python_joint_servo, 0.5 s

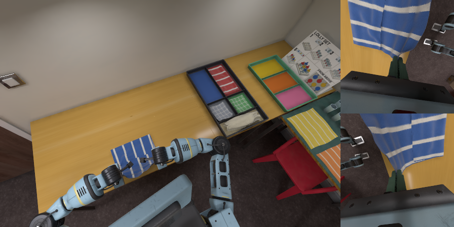R joints 127 34 -81 116 -91 97 -8, 467 -114 912, 14 0 -99, 99 0 14, 2. L joints 128 34 -83 115 -90 96 -8, 470 115 911, 14 0 -99, -99 0 -14, 2. Torso joints 312. Base. Camera 241 -43 1943, 41 -22 -89, -41 -91 4
right.servo_j([2.217, 0.589, -1.417, 2.028, -1.581, 1.697, -0.136])
right.gripper.move(0.002)
left.servo_j([2.234, 0.589, -1.441, 2.013, -1.568, 1.680, -0.146])
left.gripper.move(0.002)
torso.move(0.312)
base.move(0.000, 0.000, 0.000)

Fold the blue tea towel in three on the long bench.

right.gripper.move(0.000)
left.gripper.move(0.000)
base.move(0.060, 0.000, -0.003)
